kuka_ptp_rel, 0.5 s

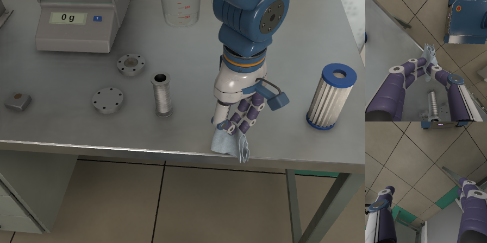R joints 117 0 66 0 -50 -90, 659 -225 92, 0 0 -100, 0 100 0, 126, tips 0 -75 146, 12 74 147, -12 74 147. L joints 132 -1 99 2 -32 -2, 550 218 94, 0 0 -100, -100 3 0, 0, tips 0 7 146, 12 -7 147, -12 -8 147. Torso joints 783. Camera 252 -32 565, 38 52 -77, 78 -63 -4

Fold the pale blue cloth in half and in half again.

R: PTP_REL {A1 -0.08, A2 0.02, A3 -0.12, A4 0.00, A5 -0.06, A6 -0.01}
L: PTP_REL {A1 2.33, A2 -4.39, A3 5.62, A4 6.59, A5 3.27, A6 16.78}
